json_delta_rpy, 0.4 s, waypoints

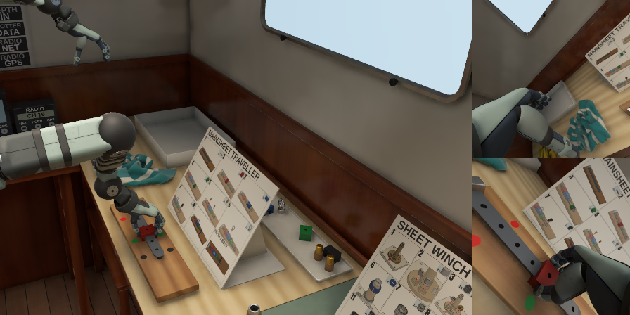R 497 -132 868, -1 0 -100, 98 -19 -1, 38, tips 13 14 104, 18 65 105, 3 65 105, -10 59 102. L 521 193 1280, 0 0 -100, -100 0 0, 81, tips 13 10 103, 18 -89 104, 3 -89 105, -11 -90 102. Base. Camera -7 -1139 1660, 57 69 -45, 78 -62 3

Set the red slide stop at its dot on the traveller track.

{"right": {"position": {"x": 17.9, "y": 89.5, "z": -0.8}, "rotation": {"roll": 0.0, "pitch": -0.3, "yaw": 0.2}, "grip": 0.29, "thumb": {"thumb_x": 2.0, "thumb_y": 23.0, "thumb_z": -6.0}, "index": {"index_x": -1.0, "index_y": -13.0, "index_z": -2.0}, "middle": {"middle_x": 1.0, "middle_y": -9.0, "middle_z": -2.0}, "ring": {"ring_x": 0.8, "ring_y": -0.6, "ring_z": -0.1}}, "left": {"position": {"x": -0.4, "y": 0.9, "z": 0.0}, "rotation": {"roll": 0.0, "pitch": -0.1, "yaw": 0.0}}, "base": {"forward": 0.2, "left": 0.0, "turn_left": 0.0}}
